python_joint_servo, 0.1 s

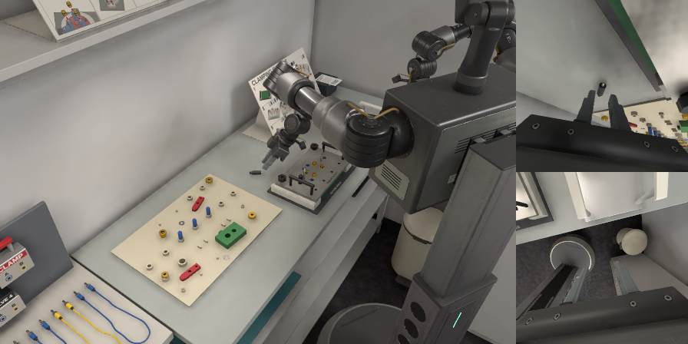R joints 108 37 -116 127 -70 3 -33, 427 -252 200, 0 0 -100, 50 -87 0, 44. L joints 90 5 -136 79 -71 -12 -125, 583 267 52, 21 50 -84, -92 39 0, 25. Torso joints 854. Base. Camera -552 832 1043, 70 -33 -63, -43 -90 0
right.servo_j([1.886, 0.649, -2.026, 2.213, -1.217, 0.049, -0.579])
right.gripper.move(0.044)
left.servo_j([1.568, 0.095, -2.374, 1.380, -1.236, -0.204, -2.187])
left.gripper.move(0.025)
torso.move(0.854)
base.move(0.000, 0.000, 0.000)

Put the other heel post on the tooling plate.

left.servo_j([1.556, 0.098, -2.381, 1.361, -1.221, -0.208, -2.202])
